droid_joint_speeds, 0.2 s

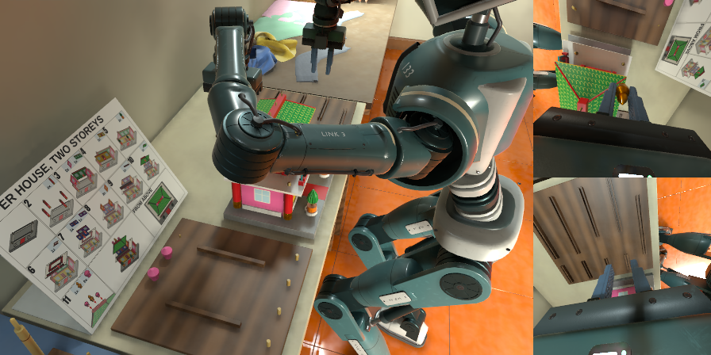R joints 113 49 -102 114 -74 89 -38, 402 -189 200, 0 0 -100, -98 -20 0, 30. L joints 112 52 -93 107 -73 100 -22, 424 227 252, 0 0 -100, 98 21 0, 22. Torso joints 299. Base. Camera -12 853 749, 38 -66 -65, -87 -49 0

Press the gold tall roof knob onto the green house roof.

[0.00, 0.00, 0.00, 0.00, 0.00, 0.00, 0.00, 0.72, 0.30, -0.45, 0.08, 0.03, 0.39, 0.05, 0.53, 1.00, 0.001, 0.000, 0.000, 0.00]
